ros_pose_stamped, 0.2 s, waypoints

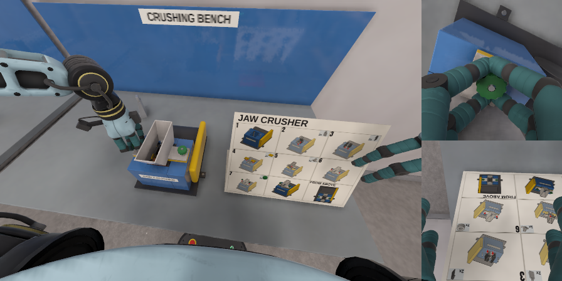R 284 -369 271, 0 0 -100, 0 100 0, 112, tips 19 -66 131, 19 66 131, -19 66 131, -19 -66 131. L 365 264 178, 0 0 -100, 93 36 0, 0, tips 20 3 129, 19 -6 130, -19 -7 131, -19 7 130. Camera 126 6 541, 60 5 -79, 9 -100 0
right_pose: {position: {x: 0.2836, y: -0.3687, z: 0.2708}, orientation: {x: 0.000, y: -1.000, z: 0.000, w: 0.001}}
right_gripper: {position: 0.1117}
right_thumb: {thumb_x: 0.0186, thumb_y: -0.0659, thumb_z: 0.1311}
right_index: {index_x: 0.0186, index_y: 0.0657, index_z: 0.1312}
right_middle: {middle_x: -0.0186, middle_y: 0.0657, middle_z: 0.1312}
right_ring: {ring_x: -0.0186, ring_y: -0.0657, ring_z: 0.1312}
left_pose: {position: {x: 0.3648, y: 0.2640, z: 0.1779}, orientation: {x: 0.564, y: 0.826, z: -0.002, w: 0.002}}
left_gripper: {position: 0.0000}
left_thumb: {thumb_x: 0.0201, thumb_y: 0.0031, thumb_z: 0.1289}
left_index: {index_x: 0.0186, index_y: -0.0057, index_z: 0.1298}
left_middle: {middle_x: -0.0186, middle_y: -0.0065, middle_z: 0.1307}
left_ring: {ring_x: -0.0186, ring_y: 0.0066, ring_z: 0.1303}

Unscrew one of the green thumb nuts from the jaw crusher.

right_pose: {position: {x: 0.2837, y: -0.3690, z: 0.2707}, orientation: {x: 0.000, y: -1.000, z: 0.001, w: 0.001}}
right_thumb: {thumb_x: 0.0186, thumb_y: -0.0658, thumb_z: 0.1312}
left_pose: {position: {x: 0.3657, y: 0.2638, z: 0.1787}, orientation: {x: 0.566, y: 0.825, z: -0.001, w: 0.002}}
left_gripper: {position: 0.0238}
left_thumb: {thumb_x: 0.0190, thumb_y: 0.0212, thumb_z: 0.1312}
left_index: {index_x: 0.0186, index_y: -0.0214, index_z: 0.1313}
left_middle: {middle_x: -0.0186, middle_y: -0.0212, middle_z: 0.1312}
left_ring: {ring_x: -0.0186, ring_y: 0.0211, ring_z: 0.1308}
